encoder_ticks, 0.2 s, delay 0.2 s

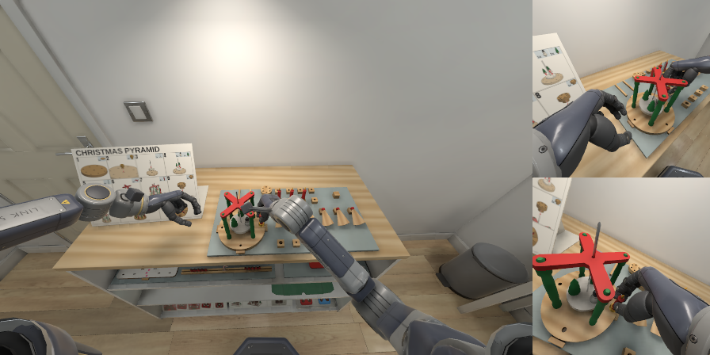R joints 15 33 -55 106 10 -82 50, 487 22 93, 5 29 -96, 100 6 8, 4, tips 14 37 124, 24 55 125, 5 58 125, -10 43 56, -22 41 51. L joints 77 104 -116 100 -23 31 152, 452 241 141, -15 -55 -82, -96 27 0, 31, tips 15 -24 124, 24 -70 125, 6 -70 125, -10 -40 66, -21 -39 60. Torso joints 626. Base. Camera 117 2 614, 74 0 -67, 1 -100 0
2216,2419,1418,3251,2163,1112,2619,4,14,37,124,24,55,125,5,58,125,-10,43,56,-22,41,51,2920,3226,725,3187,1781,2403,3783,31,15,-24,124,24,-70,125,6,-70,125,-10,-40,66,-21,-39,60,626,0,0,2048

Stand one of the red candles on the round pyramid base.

2219,2415,1417,3250,2162,1117,2616,0,16,50,119,22,49,122,5,50,121,-10,43,56,-21,41,51,2920,3226,725,3187,1781,2403,3783,31,15,-24,124,24,-70,125,6,-70,125,-10,-41,66,-21,-39,60,626,0,0,2048
